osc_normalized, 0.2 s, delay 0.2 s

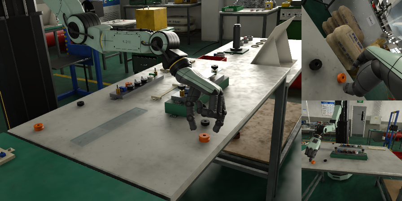R 869 18 49, 15 -31 -94, 96 26 7, 28, tips 19 24 149, 20 88 150, 8 52 89, -13 48 79. Base. Camera 1269 -639 435, -63 69 -37, 76 65 -6

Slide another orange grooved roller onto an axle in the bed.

[0.000, 0.000, 0.000, 0.000, 0.000, 0.000, 0.52, 0.000, 0.000, 0.000, 0.000, 0.000, 0.000, 0.000, 0.000, 0.000, 0.000, 0.000, 0.000, 0.000, 0.000, 0.000]
